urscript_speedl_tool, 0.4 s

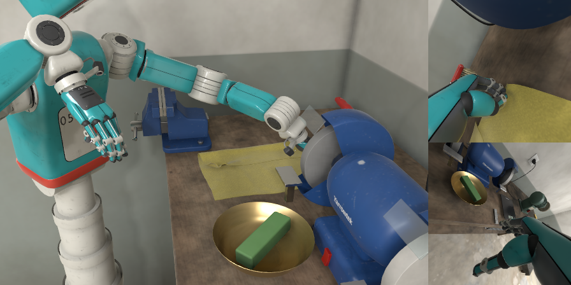R -164 272 487, 0 100 0, 81 0 -59, 63, tips 10 -8 81, 14 69 82, 3 70 83, -8 70 80, -19 69 68. L 223 478 723, 0 100 1, -100 0 7, 0, tips 12 -34 78, 14 -42 83, 3 -37 81, -9 -36 81, -18 -37 72. Camera 492, 0 48 88, 100 0 0

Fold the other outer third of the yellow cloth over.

speedl(in_tool([0.000, -0.002, -0.001, 0.00, 0.00, 0.00]), a=5) # right
rq_move(0) # right
set_thumb([0.000, 0.000, 0.000]) # right
set_index([0.000, 0.000, 0.000]) # right
set_middle([0.000, 0.000, 0.000]) # right
set_ring([0.000, 0.000, 0.000]) # right
set_little([0.000, 0.000, 0.000]) # right
speedl(in_tool([-0.078, 0.039, -0.094, -0.04, -0.13, 0.16]), a=5) # left
rq_move(255) # left
set_thumb([0.000, -0.003, -0.002]) # left
set_index([0.000, 0.003, 0.000]) # left
set_middle([0.000, 0.002, 0.001]) # left
set_ring([0.000, 0.004, 0.000]) # left
set_little([0.000, 0.003, 0.000]) # left
